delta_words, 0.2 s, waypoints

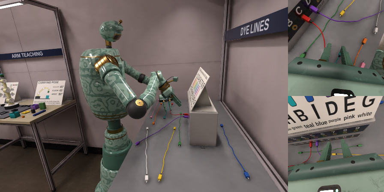R 191 319 881, 61 78 -10, -17 1 -98, 30. L 157 450 1122, 7 79 -62, -99 1 -10, 30. Base. Camera 528, -2 28 96, 100 8 0

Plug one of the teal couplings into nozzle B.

R right 0 L left 13 down 3 away 10 cw 9 B500500500
